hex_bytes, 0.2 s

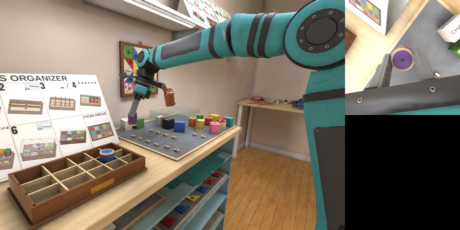R -162 169 745, -31 95 -8, -21 1 98, 37. Camera 1136, 1 22 97, 100 -4 0

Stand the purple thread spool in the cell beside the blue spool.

80B6177F281A7F67BFB44
